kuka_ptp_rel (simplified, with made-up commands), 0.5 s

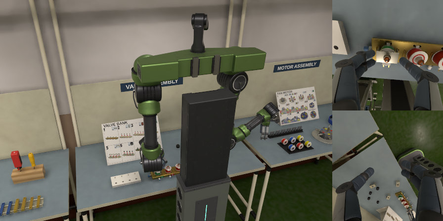R joints 82 -6 122 33 -91 132, 195 -570 1104, 1 0 -100, -90 43 -1, 61, tips 0 -40 146, 12 38 146, -12 38 147. L joints -8 -17 95 40 -78 90, 326 118 886, -4 2 -100, 0 -100 -2, 53, tips 0 35 145, 12 -35 146, -12 -35 147. Torso joints 843. Base. Camera -1059 483 2111, 84 -26 -48, -30 -95 0

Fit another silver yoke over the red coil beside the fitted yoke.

R: PTP_REL {A1 -14.92, A2 -0.85, A3 -6.16, A4 -0.06, A5 7.31, A6 -1.69}
R: GRIP(61.5)
L: PTP_REL {A1 4.20, A2 -2.74, A3 19.81, A4 -0.97, A5 -14.03, A6 8.76}
L: GRIP(59.4)
L: SET_thumb({thumb_x 0.0, thumb_y 1.8, thumb_z 1.0})
L: SET_middle({middle_x 0.0, middle_y -0.9, middle_z 0.0})
